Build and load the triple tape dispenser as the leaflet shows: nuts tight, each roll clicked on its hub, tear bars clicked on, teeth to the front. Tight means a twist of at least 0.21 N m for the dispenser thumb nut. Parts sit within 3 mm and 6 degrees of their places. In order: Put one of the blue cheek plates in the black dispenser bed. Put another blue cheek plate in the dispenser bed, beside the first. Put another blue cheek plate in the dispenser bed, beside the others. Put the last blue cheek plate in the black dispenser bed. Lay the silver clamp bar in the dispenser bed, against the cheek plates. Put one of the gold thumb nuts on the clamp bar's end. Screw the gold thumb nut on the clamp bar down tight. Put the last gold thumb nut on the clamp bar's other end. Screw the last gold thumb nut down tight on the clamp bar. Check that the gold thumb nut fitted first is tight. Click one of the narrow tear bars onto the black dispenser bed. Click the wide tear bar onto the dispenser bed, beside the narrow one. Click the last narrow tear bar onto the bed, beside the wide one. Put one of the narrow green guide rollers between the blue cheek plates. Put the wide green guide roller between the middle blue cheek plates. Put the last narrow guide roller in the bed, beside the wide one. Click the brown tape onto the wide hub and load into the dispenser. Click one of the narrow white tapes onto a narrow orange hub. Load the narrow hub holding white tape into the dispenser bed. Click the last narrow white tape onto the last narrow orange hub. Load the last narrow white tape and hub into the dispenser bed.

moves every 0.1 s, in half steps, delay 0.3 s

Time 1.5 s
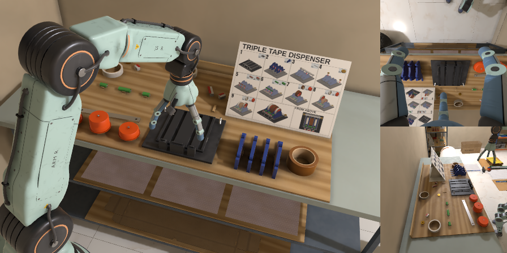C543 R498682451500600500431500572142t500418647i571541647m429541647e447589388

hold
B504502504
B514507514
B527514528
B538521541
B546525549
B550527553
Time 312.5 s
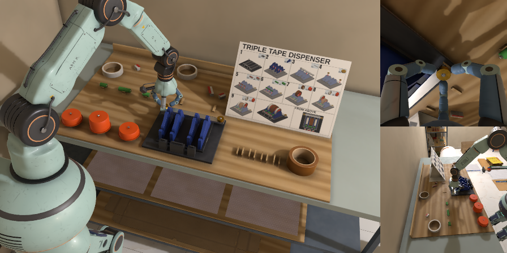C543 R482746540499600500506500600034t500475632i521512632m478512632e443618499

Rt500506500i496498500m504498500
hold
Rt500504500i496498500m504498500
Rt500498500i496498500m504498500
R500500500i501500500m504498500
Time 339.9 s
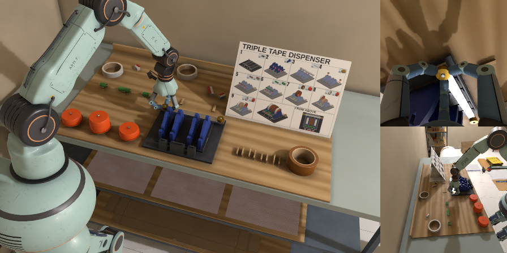C543 R483747540499600499596501528023t500479632i517509632m486510632e443618499

Ri501502500m496502500
Ri501502500m497501500
Rm497500500
hold
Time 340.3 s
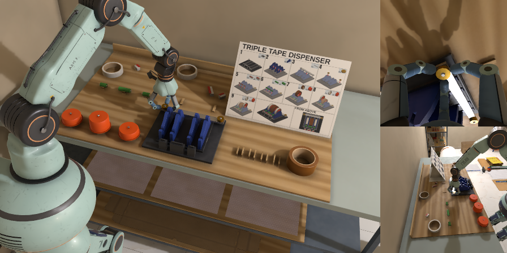C543 R483746540499600500596501528032t500475632i521511632m482513632e443618499

R500500500500476500500
R502500501500440500500
R501500503500420500500
R499500502502418501500
R497500501502418501500
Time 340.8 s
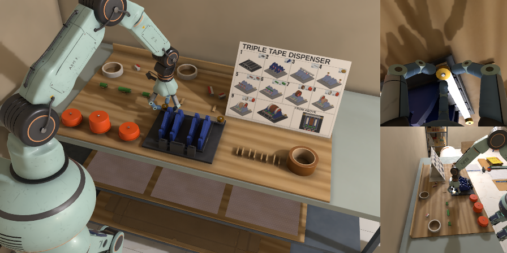C543 R483746540499600499591501541035t500475632i522513632m478513632e443618499

R498500499500416500500
R500500500500418500500
R500500500500418500500
R500500500500444500500
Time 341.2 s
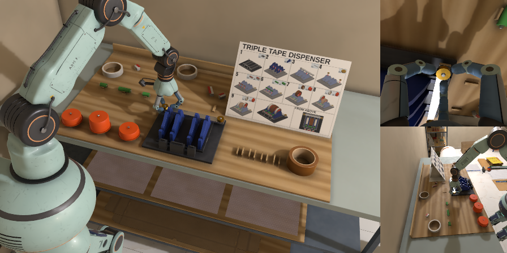C543 R483746540499600500550501587035t500475632i522513632m478513632e443618499

R500500500500476500500
hold
hold
R499502502
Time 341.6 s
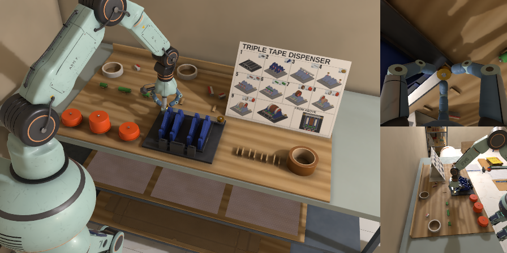C543 R482746540499600499503501600035t500475632i522513632m478513632e443618499

Rt500505500i496498500m504498500
R499502502
Ri496498500m504498500
Rt500498500i496498500m504497500
Ri496498500m504497500
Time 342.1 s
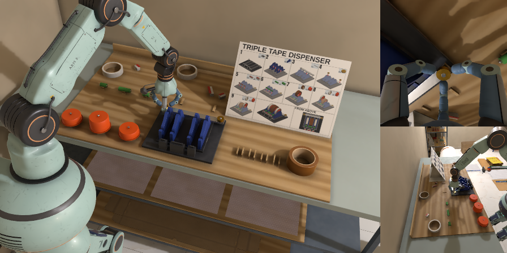C543 R482747540499600499503501600033t500476632i522512632m479512632e443618500

Ri496498500
R500500500500508500500t500502500i497498499m502499499
R500500500500546500500t500507497i491495494m509495494
R501502498500588500500t500512494i485492489m515492489
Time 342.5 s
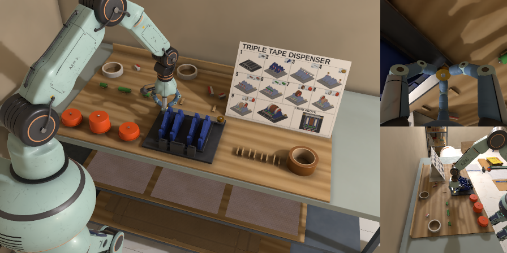C543 R482747540499600499503501600025t500477632i517510633m484509633e443618500

R503502499500608500500t500513493i483491487m516490487
R501500498498610499500i483492487
R500498500498608499500i483493488m514491489
R500498500500604500500i482495488m513489489
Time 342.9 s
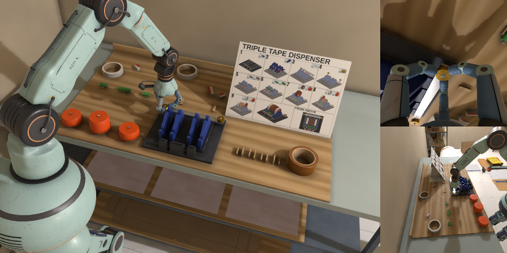C543 R482747540499600500546501589022t500479631i517508632m486509631e443618500

R501498498500564500500t500510494i481499489m511486489
R503498499500524500500
Ri479502489m507482490
R500500500500500500500
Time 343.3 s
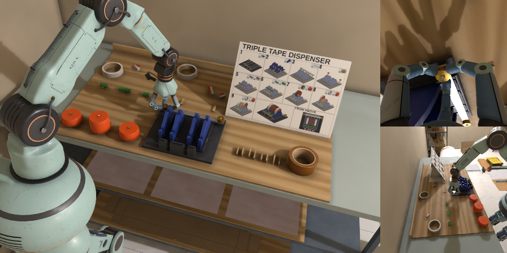C543 R483747540499600499595501533021t500480631i518502631m490514631e443618500

Rt500511493m506481490
R498500499500500500500
hold
Ri483497490m505480490
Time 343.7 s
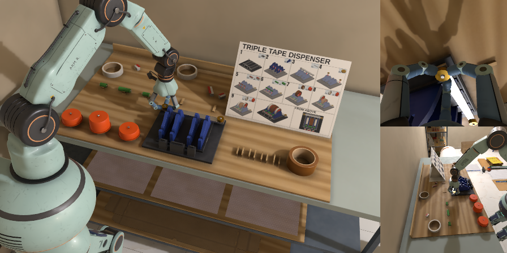C543 R483747540499600499596502529020t500480631i515507631m491513631e443619500

Rt500509495i487498493m506486492
Rt500503498i495499498m502495498
Rt500499500i501500500m499501500
Rt500497500i502502500m497501500
Rt500495501i503503500m495502500
Rt500494500i506505500m490502500
Rt500497501i506505501m488500501
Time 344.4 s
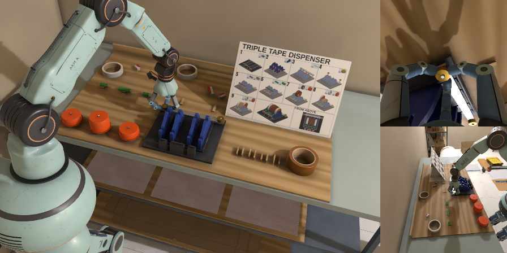C543 R483747540498600499595502530023t500478632i517507632m490515631e443619500

Ri504503501m491498502
Rt500501501
Rt500501500m498498501
Rm499498501
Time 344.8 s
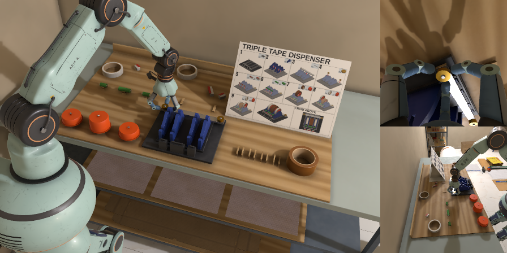C543 R483747540499600499596502529036t500473632i522512632m480516631e443619500

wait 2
R500486500501494498500m499499501
R502470501501484498500
R507454498501476498500
R516446497501470498500m501501500
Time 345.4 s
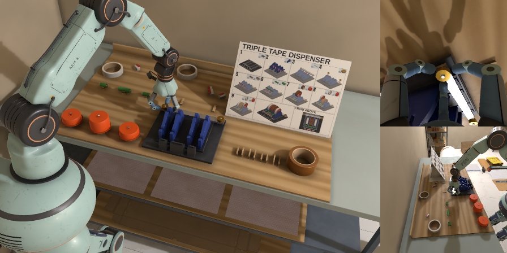C543 R483747540499600499595501530036t500474632i523513632m477513632e443618500

R524450498500468500500
R531462496500466500500
R536478493500466500500
R539488490498466499500
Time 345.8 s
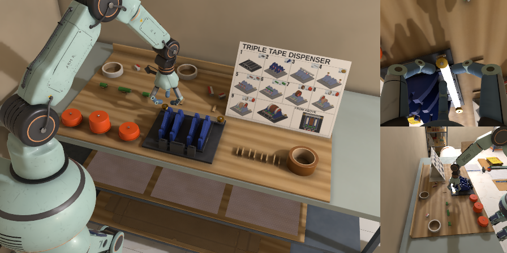C543 R485736540501600500588500548037t500474632i523513632m477513633e440613496

R539496490498466499500
R537502490500466500500
R537502492500466500500
R537502490500466500500
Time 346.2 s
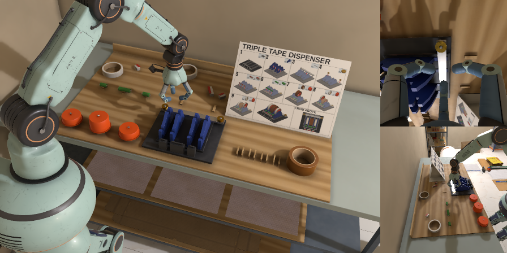C543 R493732538501600500573500569037t500474632i523513632m477513633e442613494

R536502489500466500500
R537500490500466500500
R536500489500466500500
R534502488500466500500
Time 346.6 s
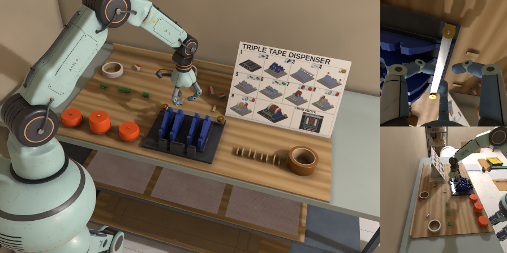C543 R501732536500600500552500585037t500474632i523513632m477513633e447616493

R536500489501466498500
R536500489501466498500
R536500489498466499500
R537498490498466499500
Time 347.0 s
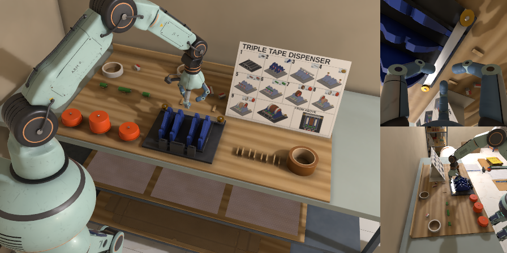C543 R509732533500600500528500596037t500474632i523513632m477513633e451618492

R537500490500468500500
R537500490500468500500
R537500490500466500500
R536500489500466500500
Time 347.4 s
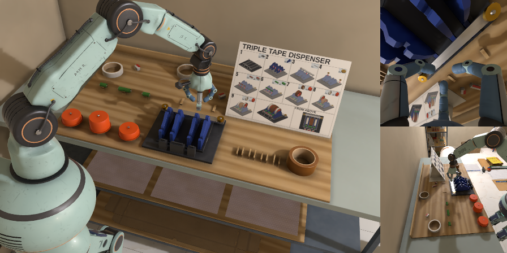C543 R517732530500600499502501600037t500474632i523513632m477513633e455622491

R536500489501466498500
R536502489500466500500
R536502489500466500500
R534504488500466500500
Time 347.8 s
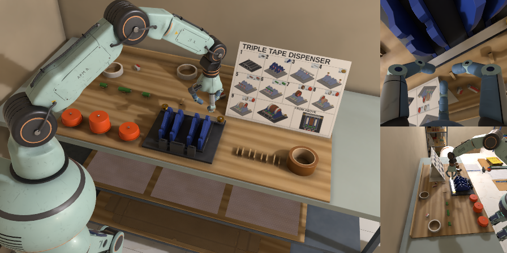C543 R525732528500600500477500597037t500474632i523513632m477513633e460626490

R531508490501466498500
R527516488501468498500
R523524489500472500500
R518532489500478500500
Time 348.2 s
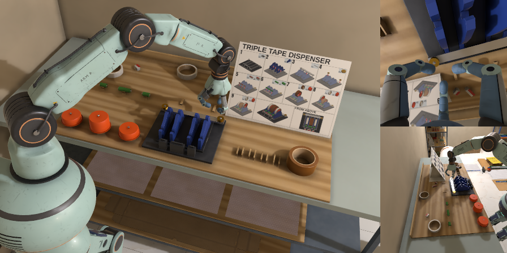C543 R532733525500600500452500588037t500474632i523513632m477513633e464631488

R512532496500486500500
R504526499
R500512500
hold
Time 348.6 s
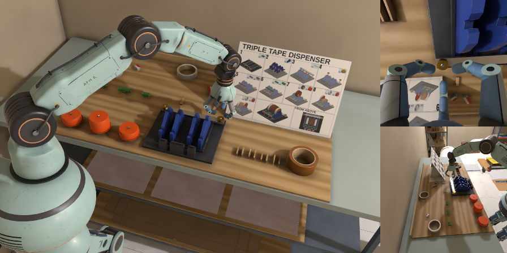C543 R537739523500600500436500577037t500474632i523513632m477513633e468636487

R500500500
hold
hold
hold
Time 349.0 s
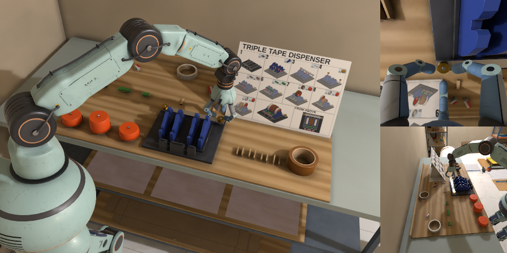C543 R537741523500600500435500576037t500474632i523513632m477513633e469639488

hold
R500502500
R500506500
R498508499
R498510499
R501512498501502498500
R501514498
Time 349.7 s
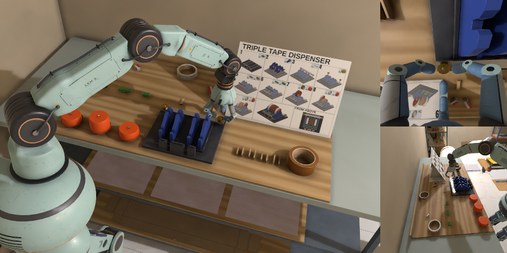C543 R537742523500600500435500576037t500474632i523513632m477513633e469639488

R500514500500500500500
R499512502
R500510500
R498508499
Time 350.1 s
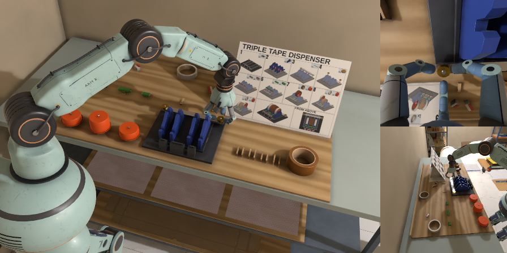C543 R537744523501600500436500577037t500474632i523513632m477513633e469640488

hold
hold
hold
hold
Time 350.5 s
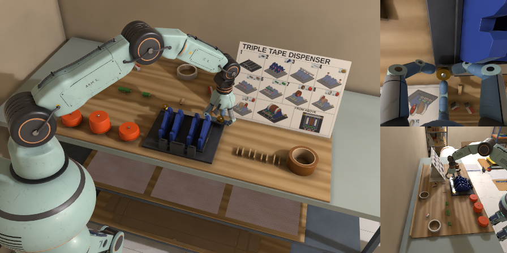C543 R537746523501600500436500576037t500474632i523513632m477513633e470641488

hold
Rt500505500i496498500m505497499
Rm505497500
Ri496498500
Rt500503500i496497500m504497500
Rt500498500i496497500m500499500
Ri496497500
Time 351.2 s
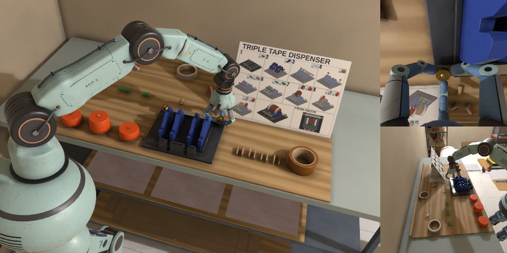C543 R537747523501600500436500576029t500478632i520512632m481511633e470641488

Ri496498500
Rt500503499i497498498m505497498
Rt500509496i490495493m512493493
Rt500514492i485491487m518490487
Rt500509495i488493491m514493491
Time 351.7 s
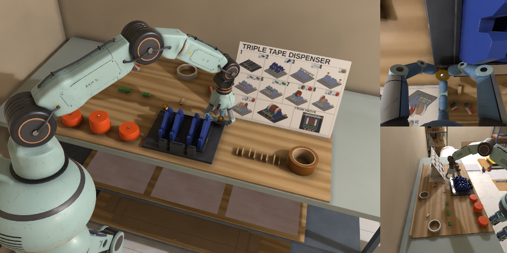C543 R537747523501600500436500576026t500477632i516509633m481510633e470641488

R501498498500510500500i489494492m512494492
R501498498500526500500
R501498498500536500500i488493491m513493491
R500498500500540500500t500509495i485493490m514491490
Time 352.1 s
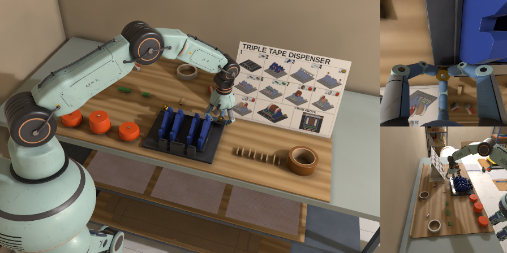C543 R537747523501600500436500577022t500480631i515509632m484509632e470641488

R500498500500542500500t500510494i483493488m515489488
R503500499501542498500t500511493i482494487m515488487
R503500499501540498500
R503500499500542500500i480496488m513486488
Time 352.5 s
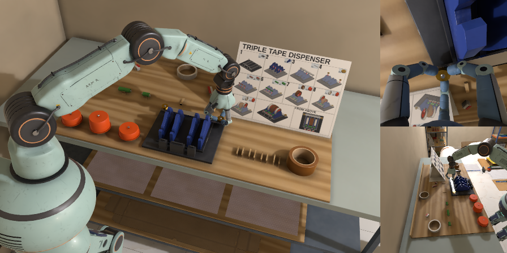C543 R537747523500600500459500591022t500480631i517506632m485511632e470641488

R503500499502536501500t500510494i480498488m513485488
R503500499503524499500
R503498499501516498500
R503498499500514500500i479499487m512483487
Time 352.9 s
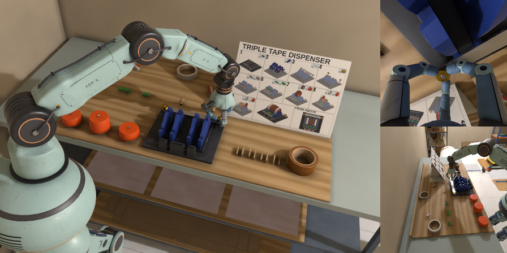C543 R537747523500600499488501599021t500481631i518504631m487513632e470642488

R503498499500514500500
R503498499501516498500i478500487
R503498499501516498500
R503498499501514498500i477501487m511482487
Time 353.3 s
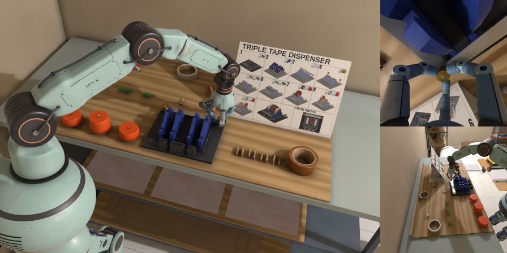C543 R537747523500600500501500600021t500481631i518504631m487513632e470642488

R503498499501514498500
R503498499501514498500i477503487m511481487
R503498499500514500500
R500500500500498500500
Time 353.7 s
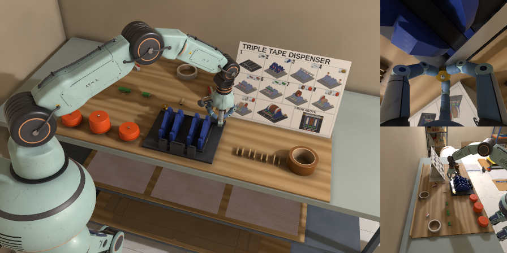C543 R537747523500600499511500599021t500481631i517504631m486513632e470641488

hold
Ri477504487m511481487
hold
hold
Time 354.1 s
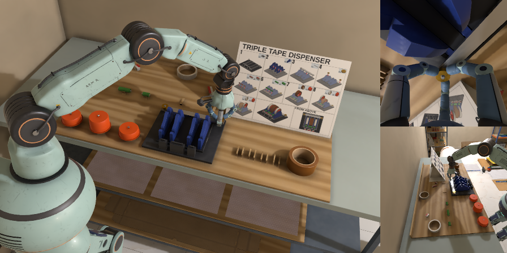C543 R536747523500600499514501599021t500481631i517505631m485512632e470641488

R503500499500508500500
R503500499500514500500m512480486
R503500499501516498500
R503500499501516498500
R501500498500516500500i482497488
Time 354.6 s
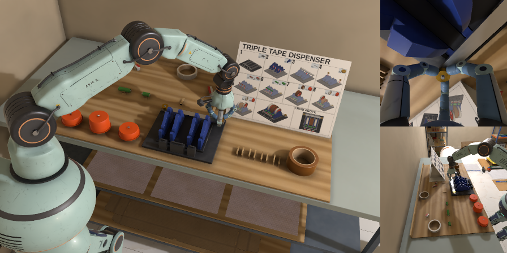C543 R536747523500600499515501599021t500481631i516505631m485512632e470641489

R499500497502514501500i488491492
R499500497502510501500
Ri489490492
hold
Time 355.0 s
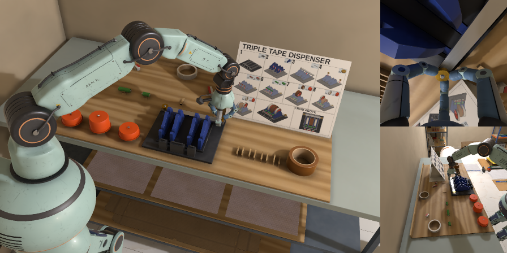C543 R537747524500600499525501597021t500480631i508516630m485511632e470642489

hold
Ri490489491
hold
Rt500512493i491488492
hold
R500500500500500500500
Ri492487492m510483487
R499500497
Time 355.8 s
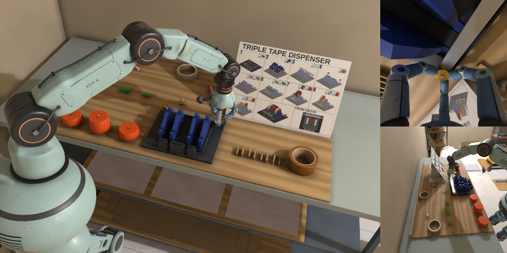C543 R537747524500600499529501596021t500480631i509515630m486510632e470642489

hold
R500500500500500500500i493486493
hold
hold
Rt500514492i494486493m510485488
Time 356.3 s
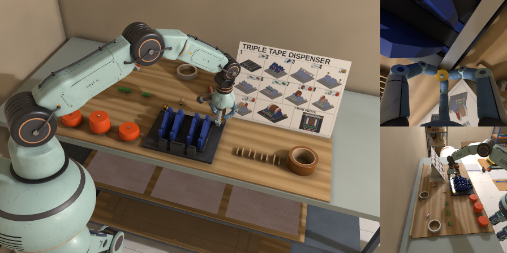C543 R537747524500600499528501596021t500479631i509514630m486509632e470642489

R500500500500500500500
hold
Ri495485493m510486488
hold
hold
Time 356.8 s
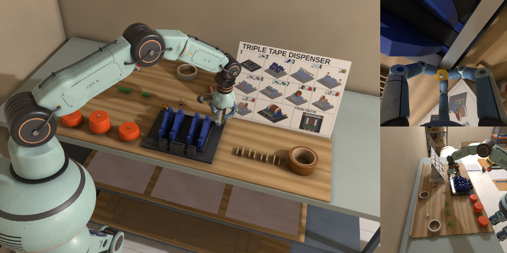C543 R537747524499600499528501596020t500478632i509513631m486508632e470643489

Rt500508496i496492497m506493495
Rt500501500i499499500m501499500
Rt500498500i501501500m498501500
Rt500496500i503502500m496501500
Rt500495500i509504500m493503499
Rt500495500i511502501m492503500
Rt500500501i509500501m494503500
Ri505498501m498501500
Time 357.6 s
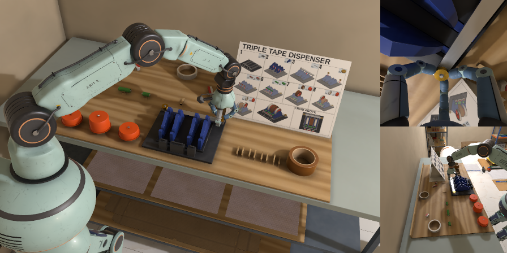C543 R537747524499600499528501596026t500475632i511513631m484510632e470643489

Rm500500501
Ri501499501
R499500497501488498500
R498500495501460498500
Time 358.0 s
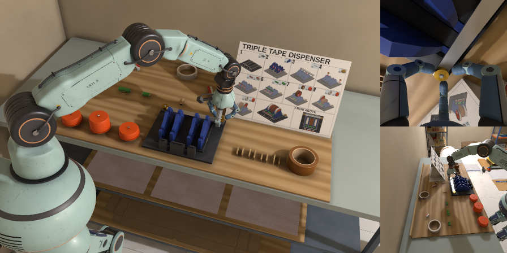C543 R537747524499600499528501596036t500473633i521514632m478513632e470643489

R498498495501436498500
R499498497500428500500
R499500497500428500500
R498502499500426500500
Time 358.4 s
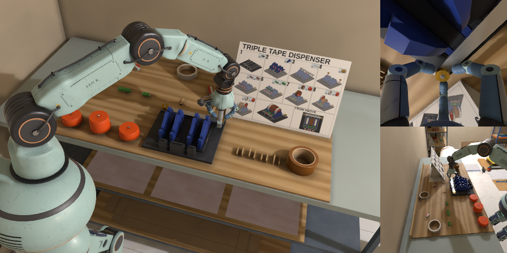C543 R537747523500600499508501600036t500474633i522513633m478513633e470642489

R498500499500440500500
R500500500500470500500
R500500500
hold
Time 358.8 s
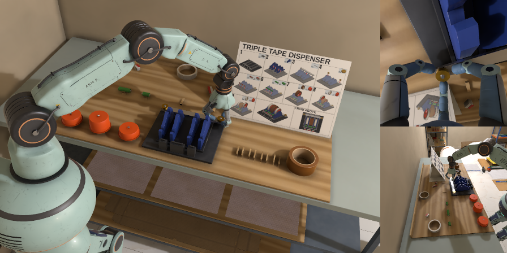C543 R536747523501600500455500589036t500474633i522513633m478513633e470641488

hold
R502502501
R504502501
R504502501
hold
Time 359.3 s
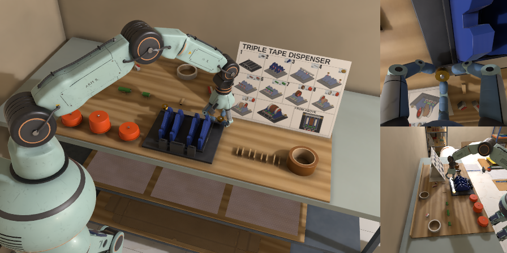C543 R536747523501600500448500586036t500474633i522513633m478513633e469641488

hold
Rt500505500i496497500m505497500
hold
Ri496497500
Rt500503500i496498500m505497500
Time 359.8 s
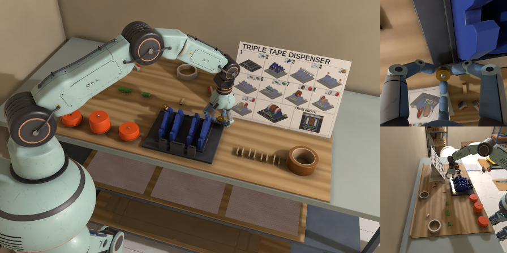C543 R537747523501600500448500586036t500474633i522513633m478513633e470642488

Rt500503500i496498500m505497500
Rt500503500i500501500m501500499
Rt500503497i493496496m507496495
R500502500500502500500t500509493i486492490m514492488
